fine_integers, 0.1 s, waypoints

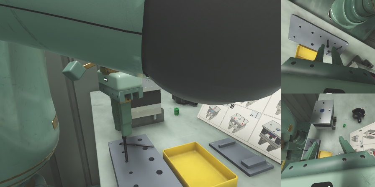R 511 -117 248, -23 67 -70, 95 32 0, 70. L 314 -150 122, 0 0 -100, -25 97 0, 24. Base. Camera 265 -479 287, 26 92 -27, 95 -29 -7
51077,-11652,24782,-14199,-19791,-5925,6961,31423,-15020,12238,3894,-31160,11,2383,0,0,0

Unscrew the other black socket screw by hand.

51054,-11726,24720,-14201,-19792,-5921,6961,31495,-14938,13540,2842,-31271,7,2383,-25,-44,2
